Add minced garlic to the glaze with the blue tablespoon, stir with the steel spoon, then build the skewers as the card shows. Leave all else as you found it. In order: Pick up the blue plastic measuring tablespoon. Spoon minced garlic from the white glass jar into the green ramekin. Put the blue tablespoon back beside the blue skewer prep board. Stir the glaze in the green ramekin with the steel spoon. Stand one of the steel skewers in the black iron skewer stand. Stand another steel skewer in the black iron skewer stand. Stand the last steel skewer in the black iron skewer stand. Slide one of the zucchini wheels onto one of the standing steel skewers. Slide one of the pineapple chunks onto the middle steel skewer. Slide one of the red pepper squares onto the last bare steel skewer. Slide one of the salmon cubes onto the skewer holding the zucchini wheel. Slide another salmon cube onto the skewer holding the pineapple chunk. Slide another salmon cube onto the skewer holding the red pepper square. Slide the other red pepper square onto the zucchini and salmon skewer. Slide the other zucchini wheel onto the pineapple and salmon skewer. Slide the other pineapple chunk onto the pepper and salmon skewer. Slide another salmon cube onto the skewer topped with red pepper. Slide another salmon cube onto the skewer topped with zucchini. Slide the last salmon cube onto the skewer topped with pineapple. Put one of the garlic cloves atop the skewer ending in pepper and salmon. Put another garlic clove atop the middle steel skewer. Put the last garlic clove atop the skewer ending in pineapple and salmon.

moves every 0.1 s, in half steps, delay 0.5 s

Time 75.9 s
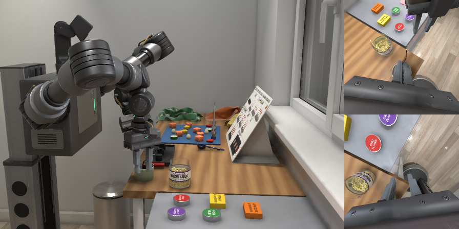C513 R477612523500600500421500438032e452523470 L476604559533578448407519468002e488517634

hold
hold
hold
hold
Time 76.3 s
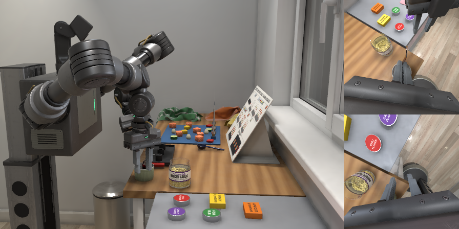C513 R477612523500600500421500438032e452523470 L476604559533578448407519468002e488517634

hold
hold
hold
hold
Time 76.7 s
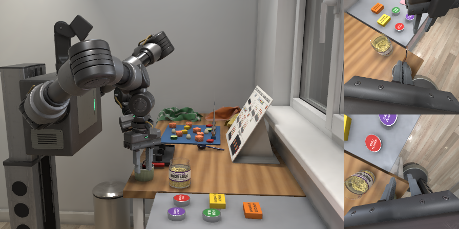C513 R477612523500600500421500438032e452523470 L476604559533578448407519468002e488517634

hold
hold
hold
hold
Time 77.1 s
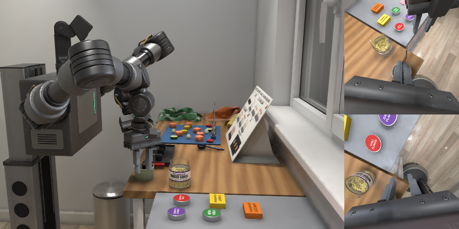C513 R477612523500600500421500438032e452523470 L476604559533578448407519468002e488517634

hold
hold
hold
hold
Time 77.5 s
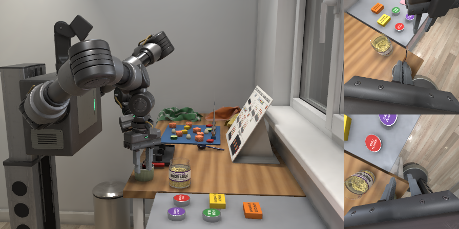C513 R477612523500600500421500438032e452523470 L476604559533578448407519468002e488517634

hold
hold
hold
hold
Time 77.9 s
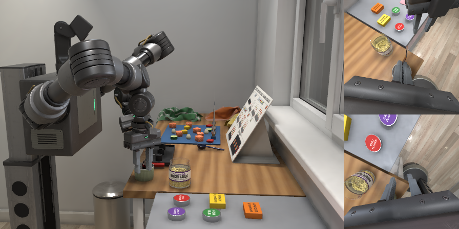C513 R477612523500600500421500438032e452523470 L476604559533578448407519468002e488517634

hold
hold
hold
hold
